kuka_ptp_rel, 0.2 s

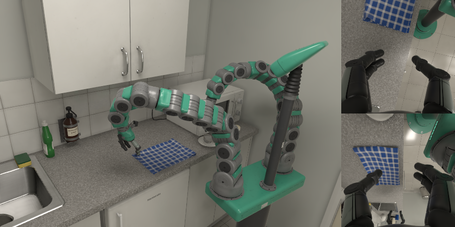R joints -76 -1 21 23 -39 25 -112, 320 193 201, 3 26 -97, -99 -13 -6, 69, tips 0 -44 145, 12 43 147, -12 43 147. L joints 24 6 26 10 -33 39 -38, 302 646 183, 10 -33 -94, -95 -30 0, 60, tips 0 39 145, 12 -38 147, -12 -38 147. Camera -706 1106 870, 76 -51 -40, -54 -84 5

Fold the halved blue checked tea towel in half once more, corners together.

END
